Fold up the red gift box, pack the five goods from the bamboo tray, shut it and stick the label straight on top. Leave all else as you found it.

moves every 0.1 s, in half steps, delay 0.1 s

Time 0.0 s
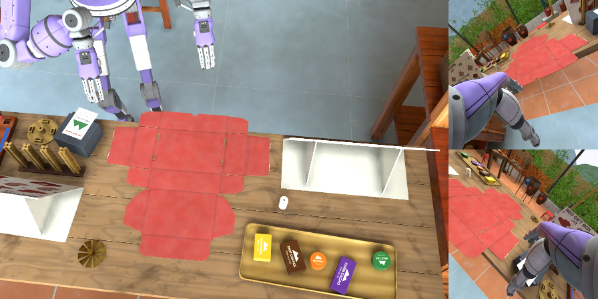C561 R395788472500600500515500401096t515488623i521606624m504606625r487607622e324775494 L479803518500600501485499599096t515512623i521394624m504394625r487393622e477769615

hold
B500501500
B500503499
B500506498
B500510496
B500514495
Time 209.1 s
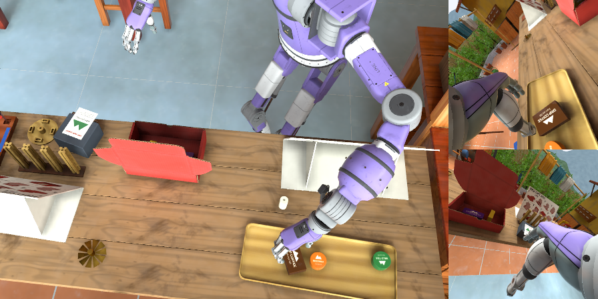C561 R429780512495600492447490416096t515488623i521604625m504606625r488606621e470760601 L548807337507598481597498525072t515497625i521410626m504410625r488410622e610729403

L507520496
hold
L499502503
L498510505
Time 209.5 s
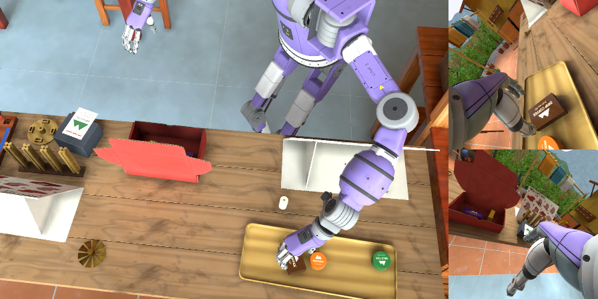C561 R429780512495600492447490416096t515488623i521604625m504606625r488606621e470760601 L550813336506598480597500526072t515497625i521410626m504410625r488410622e608731402

L498540517500504500500
L498574526500508500500
L498582519
L500570509
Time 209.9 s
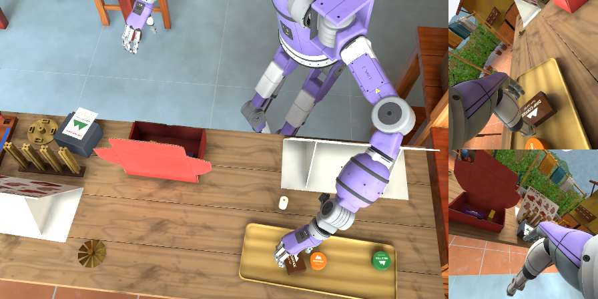C561 R429780512495600492447490416096t515488623i521604625m504606625r488606621e470760601 L549824340505598480597499523072t515497625i521410626m504410625r488410622e607734402

L499538503
hold
L500500500
hold
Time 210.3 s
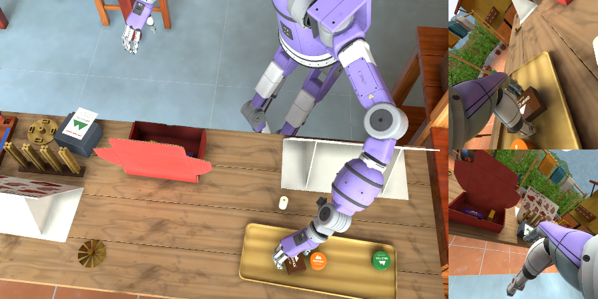C561 R429780512495600492447490416096t515488623i521604625m504606625r488606621e470760601 L549831340505598480597500523072t515497625i521410626m504410625r488410622e603739401

Lt500498500i500502500m500503500r500503500
Lt500492500i500507500m500508500r500508500
Lt500489500i500511500m500512500r500512500
Lt500489500i500511500m500512500r500512500
Lt500490500i500511500m500507500r500506500
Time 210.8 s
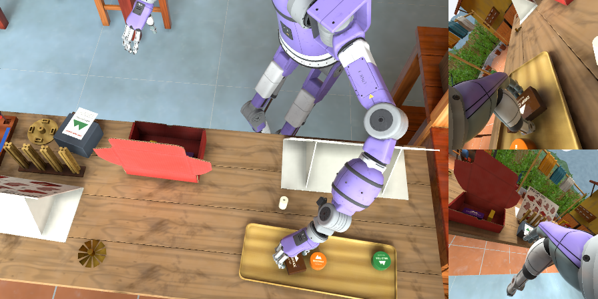C561 R429780512495600492447490416096t515488623i521604625m504606625r488606621e470760601 L549831340505598480597500523058t515490625i521417626m504418625r488417622e604739401

Lt500502500i500505500m500499500r500501500
Lt501491499i500504499m500502499r500501500
Lt501479497i500509498m500506498r500502500
Lt502469494i499514497m500509498r500504499
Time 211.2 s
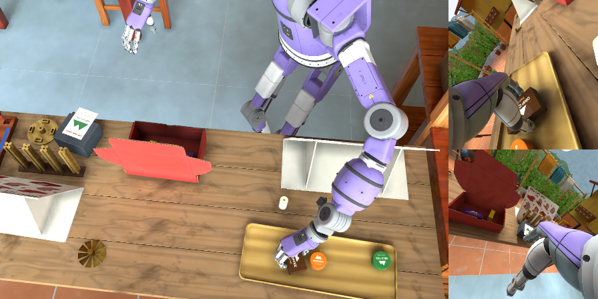C561 R429780512495600492447490416096t515488623i521604625m504606625r488606621e470760601 L549831340505598480597500523052t515489625i521422626m504421625r487422622e604739401

Lt502472494i499515497
Lt501470494i499518497m500511498r500505499
Li500518497
L500494500
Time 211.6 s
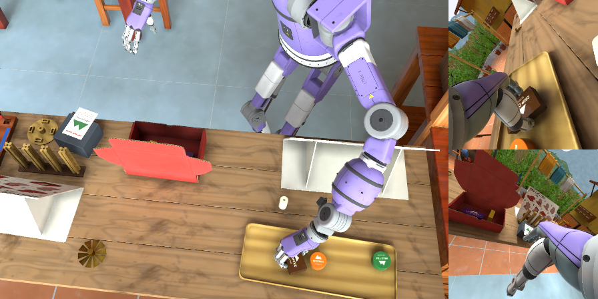C561 R429780512495600492447490416096t515488623i521604625m504606625r488606621e470760601 L549831340505598480597500523049t516486624i520422625m504423625r487423621e604739401

L500464500t501470493i500517497
L498432501
L496412502
L492404502501500497500
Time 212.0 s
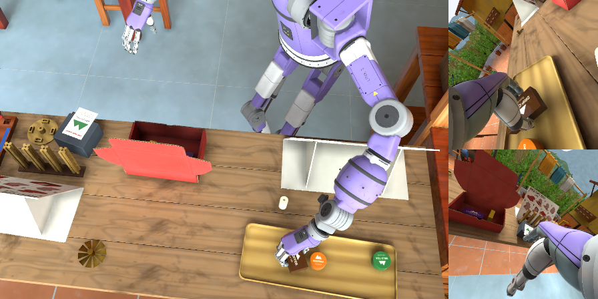C561 R429780512495600492447490416096t515488623i521604625m504606625r488606621e470760601 L549823340505598480597500523048t516486625i521423625m504423625r487423621e607735402

L480396501502500495500
L466390504503500492500
L458406528504496491500t500470494
L453422553506492490500
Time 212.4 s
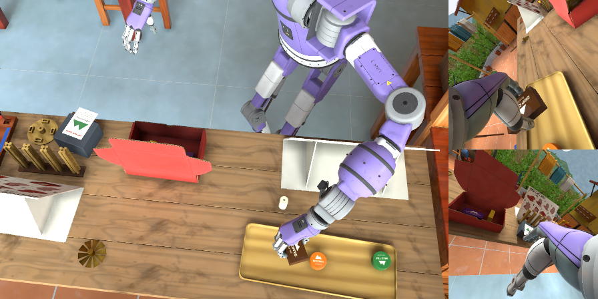C561 R429780512495600492447490416096t515488623i521604625m504606625r488606621e470760601 L545801341508598480597496522048t516486625i521423625m504423625r487423621e613728404

L454444568505486488500
L461464576505482488500
L460474588505480488500t499470493
L460478602507480487500
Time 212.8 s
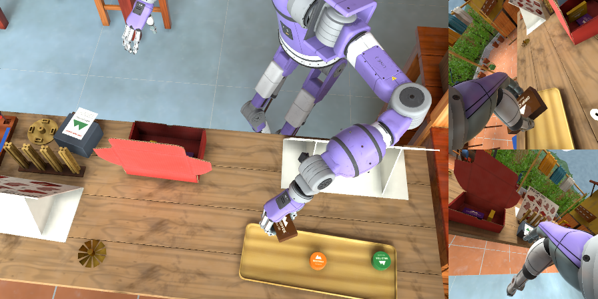C561 R429780512495600492447490416096t515488623i521604625m504606625r488606621e470760601 L536788355518597485594487531048t515487625i521423625m504423625r487424621e614726405

L458482611507478487500
L460486610505478488500
L459486613507480487500e451476478
L459486613507480487500
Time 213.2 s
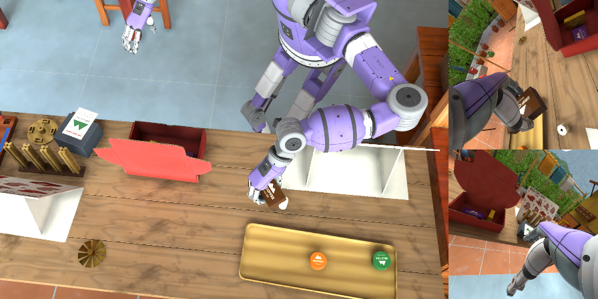C561 R429780512495600492447490416096t515488623i521604625m504606625r488606621e470760601 L528784379529596492586478545048t514487625i521423625m504423625r487423621e609724403

L457486605507478487500
L452490599508478489500
L444498587508480489500e391470484
L437508575505480488500
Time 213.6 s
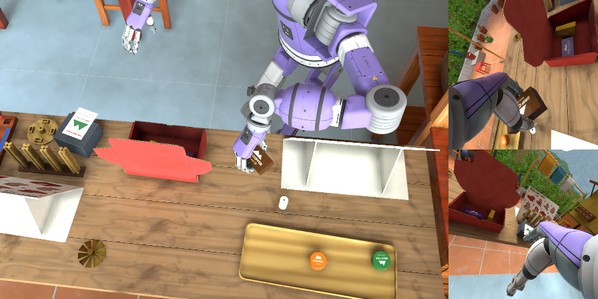C561 R429780512495600492447490416096t515488623i521604625m504606625r488606621e470760601 L519781403537593502576469557048t514487625i521423625m504423625r487423621e592719398

L427514564495474498500
L421522556484468508500
L413530545480464513500
L406536532478464514500e371510533
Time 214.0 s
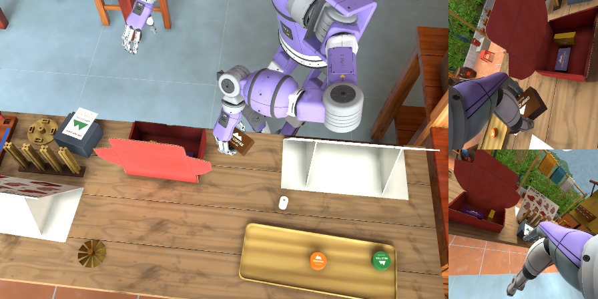C561 R429780512495600492447490416096t515488623i521604625m504606625r488606621e470760601 L504784418538592506563470572048t514487625i521423625m504423625r487423621e566715398

L402544523476464515500
L397552519476464515500
L396554515476466515500
L393556515474464515500
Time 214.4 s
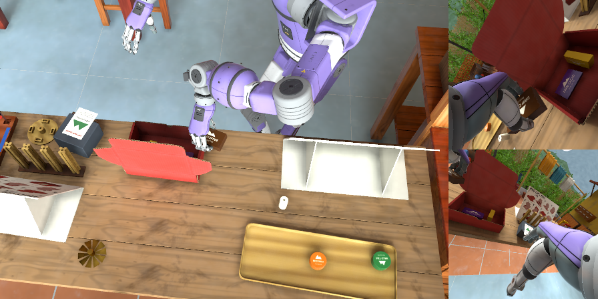C561 R429780512495600492447490416096t515488623i521604625m504606625r488606621e470760601 L482793424528596499542489590048t514487625i521423625m504423625r487423621e538720407

L396556515476464515500e398554591
L406552514478468514500e411554598
L441534508485480510500
L480510501
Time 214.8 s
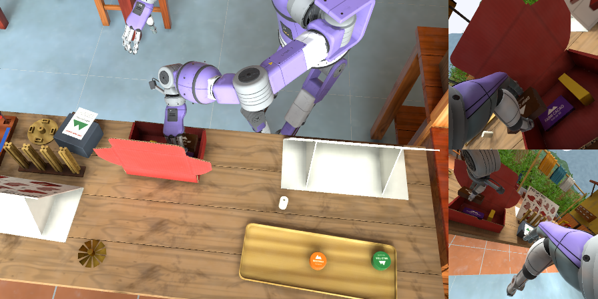C561 R429780512495600492447490416096t515488623i521604625m504606625r488606621e470761601 L460806427521597488517508598048t514487625i521423625m504423625r487423621e516733426

hold
L501500497
hold
L499504498
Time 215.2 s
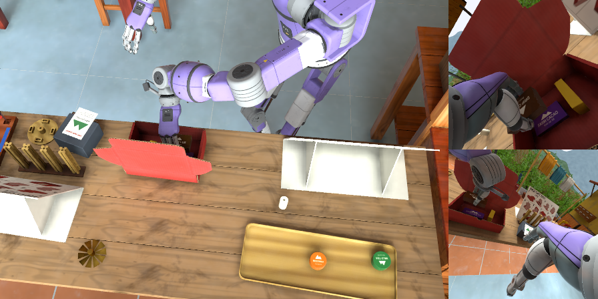C561 R430780512495600492447490416096t515488623i521604625m504606625r488606621e470760601 L457807427519597486514511598048t514487625i521423625m504423625r487423621e514734429

L495526491513500500500
L492550484523500497500
L494568488517500498500
L495574496
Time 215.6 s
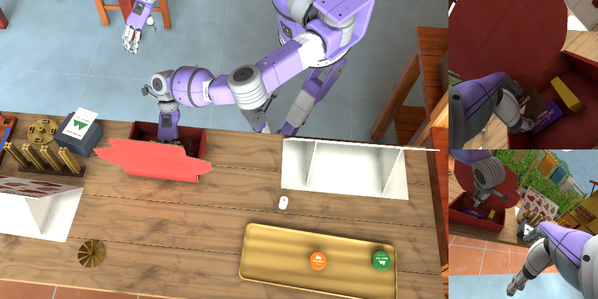C561 R429780512495600492447490416096t515488623i521604625m504606625r488606621e470761601 L456812426520598495514502599048t514487625i521423625m504423625r487423621e515738429

L496562502
L499544503e494522519
L501524502
hold
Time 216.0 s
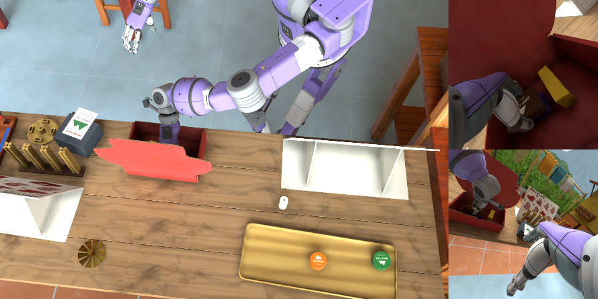C561 R429780512495600492447490416096t515488623i521604625m504606625r488606621e470760601 L455826426520598497514500599048t514487625i521423625m504423625r487423621e514746433

hold
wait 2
Lt501477496i500512498m501508498r501503500
L499500498t500492499i500504499m500503499r500501500
Lt500501500i500499500m500499500r500499500
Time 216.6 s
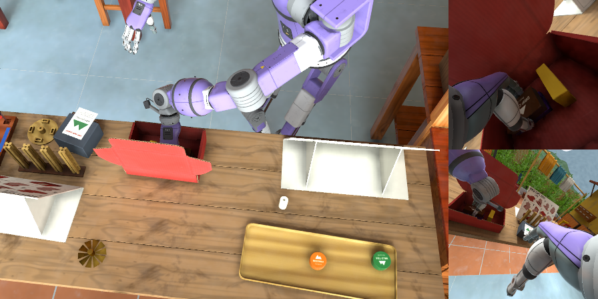C561 R429780512495600492447490416096t515488623i521604625m504606625r488606621e470760601 L455827426520598497514500599049t514487625i521423625m504423625r487423621e514746433

Lt500501500i500499500
Lt500501500i500498500m500498500r500498500
Lt500501500i500498500m500498500r500497500
Lt500504500i500494500m500494500r500494500
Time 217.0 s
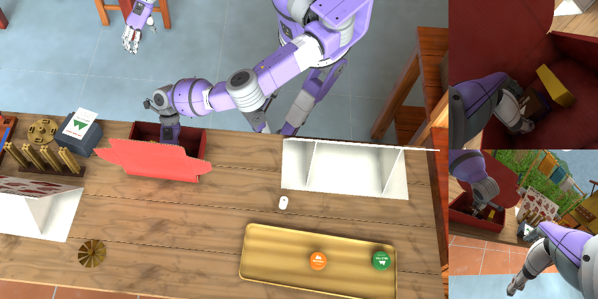C561 R429780512495600492447490416096t515488623i521604625m504606625r488606621e470760601 L455827426520598497514500599053t514490625i521421625m504421625r487422622e514746433

Lt500508500i500490500m500490500r500489500
Lt500509500i500489500m500489500r500489500
Lt500505500
hold
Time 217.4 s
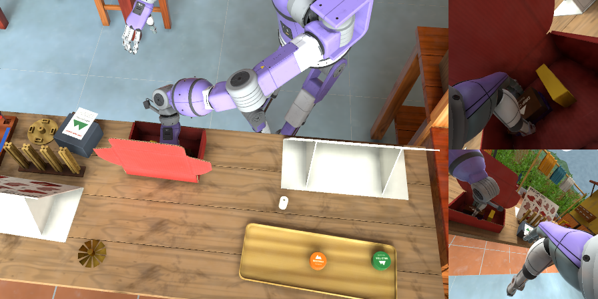C561 R429780512495600492447490416096t515488623i521604625m504606625r488606621e470760601 L455827426520598497514500599070t514497625i521411626m504412626r487411622e514746433

hold
Lt501500500
L500502500
L500494500
L500456500496500500500
L502414499492498502500
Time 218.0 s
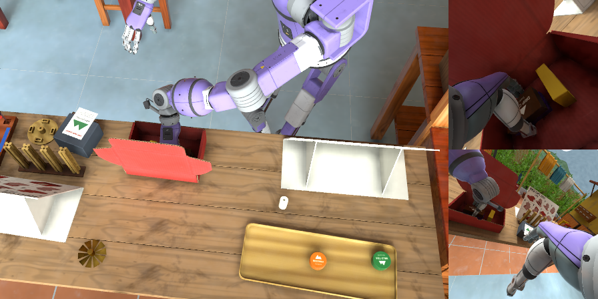C561 R429780512495600492447490416096t515488623i521604625m504606625r488606621e470760601 L455827426520598497514500599075t515498625i521408625m504408625r487408622e514746433

L516396496496490505500
L536400491502482508500e529434447
L567412481512468514500e556440426
L592424473519454519500e586454413
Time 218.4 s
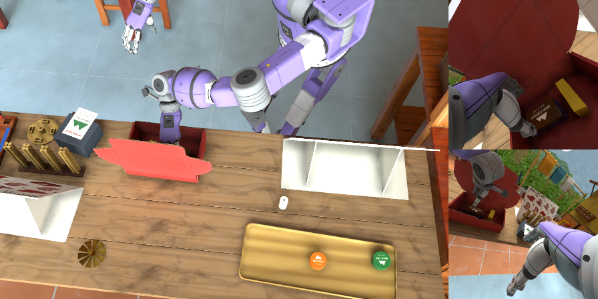C561 R429780512495600492447490416096t515488623i521604625m504606625r488606621e470761601 L459806425516599495507504600075t515498625i521408625m504408625r487408622e518734425

L607434467523450522500e605468412
L611444466523450522500e619478421
L613454458521454519500e629486431
L609464450517466516500e633488448
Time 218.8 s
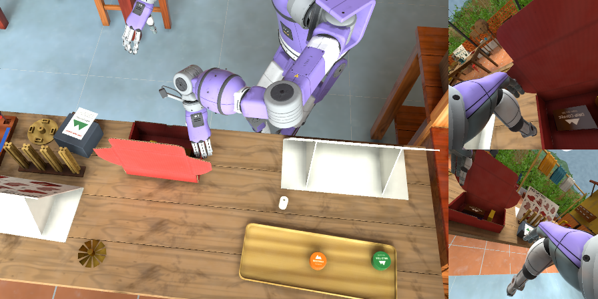C561 R429780512495600492447490416096t515488623i521604625m504606625r488606621e470761601 L480792419497599513473487595075t515498625i521408625m504408625r487408622e540726406

L603478447505492509500e621490465
L591484444491516500500
L588496444487526496500
L592500439485530497500
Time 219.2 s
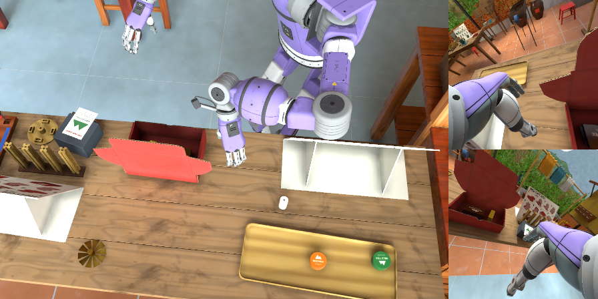C561 R429780512495600492447490416096t515488623i521604625m504606625r488606621e470761601 L501785407488598516467481593075t515498625i521408625m504408625r487408622e567723397

L594504434485530497500
L594508429485528497500e626506518
L593512427483530498500e631510532
L594514429484530499500
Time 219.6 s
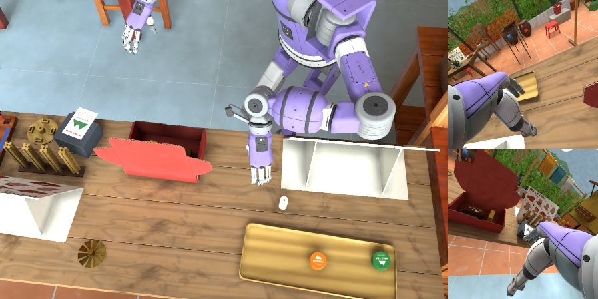C561 R429780512495600492447490416096t515488623i521604625m504606625r488606621e470761601 L522786392493600506488493599075t515498625i521408625m504408625r487408622e594725398

L593514432484528499500
L596510428483530498500
L593506427483530498500
L597506421484528499500e591514577
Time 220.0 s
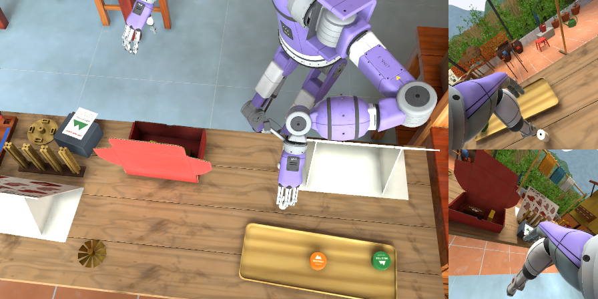C561 R429780512495600492447490416096t515488623i521604625m504606625r488606621e470760601 L542789376494600495511505599075t515498625i521408625m504408625r487408622e622728409

L598506423484528499500e579514574
L597506426484530499500e560510568
L596508428482530500500
L595516435484528499500
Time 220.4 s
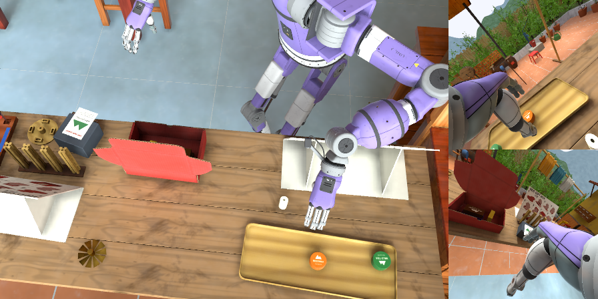C561 R429780512495599492447490416096t515488623i521604625m504606625r488606621e470760601 L563790359493599485533517593075t515498625i521408625m504408625r487408622e639730425

L594518443484528499500
L590524452487524497500
L595528453503502492500
L603536451520480487500e474464466
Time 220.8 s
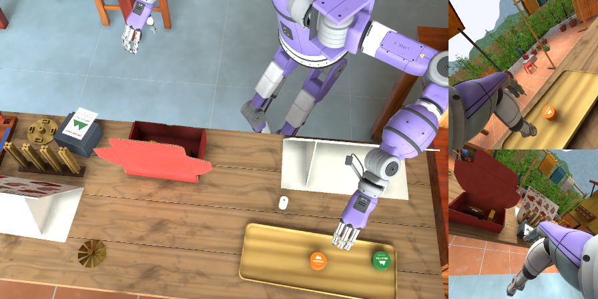C561 R429780512495600492447490416096t515488623i521604625m504606625r488606621e470761601 L583794346491597476552525582075t515498625i521408625m504408625r487408622e643725431

L604548458528468484500
L601556468528466484500
L603562472529466483500
L592560477528470484500
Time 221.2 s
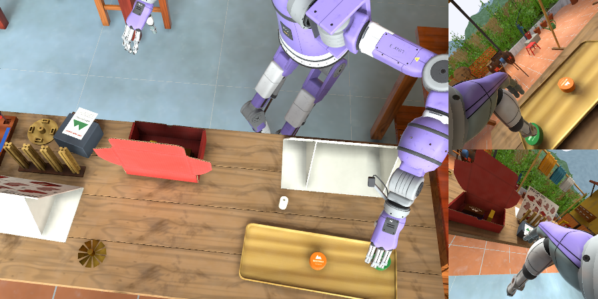C561 R429780512495600492447490416096t515488623i521604625m504606625r488606621e470761601 L607804338504600493536505593075t515498625i521408625m504408625r487408622e637721423

L558538486517480489500
L518512495
hold
hold
